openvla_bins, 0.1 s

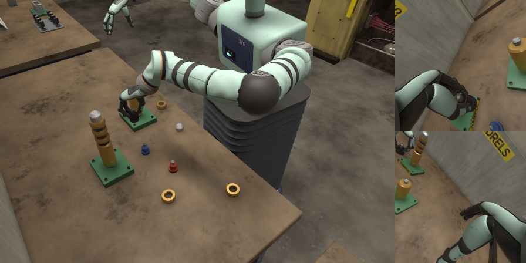R -293 -393 1063, 0 73 68, -75 45 -48, 81, tips 13 -10 103, 18 89 104, 3 89 105. L -199 -56 868, -5 74 68, 100 1 6, 13, tips 12 -25 104, 20 -51 105, 4 -52 105. Base. Camera 705, 0 -73 -68

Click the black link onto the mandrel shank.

128 128 128 128 128 128 255 128 128 128 128 128 128 128 128 128 125 113 138 129 130 131 0 128 128 128 128 128 128 128 128 128 128 128 128
